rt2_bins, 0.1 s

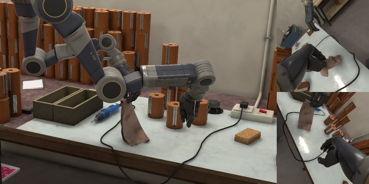R 566 -174 153, 5 -1 -100, 22 98 0, 29, tips 15 25 124, 21 69 125, 4 69 126, -13 69 122, -27 71 110. L 443 71 167, 0 0 -100, -60 80 0, 0, tips 14 -38 124, 22 -50 126, 4 -51 125, -13 -47 122, -28 -49 109. Camera -196 -1437 718, 39 87 -30, 92 -40 4

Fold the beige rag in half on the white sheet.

0 128 128 128 128 128 128 178 128 128 128 128 128 128 128 128 128 128 128 128 128 128 128 127 131 138 128 128 128 255 128 128 128 128 128 128 128 128 128 128 128 128 128 128 128
